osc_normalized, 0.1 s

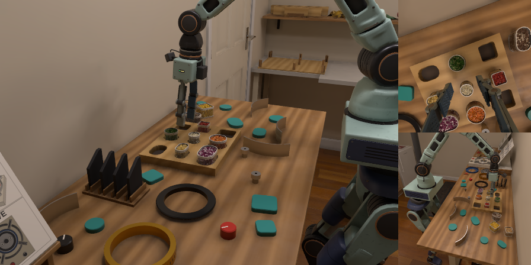R 552 93 108, 8 0 -100, -7 -100 0, 56. Base. Camera 149 1008 496, 33 -85 -41, -93 -37 0

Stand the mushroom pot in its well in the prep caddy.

[0.029, -0.115, 0.006, 0.011, 0.018, -0.011, 0.18, 0.000, 0.000, 0.000]
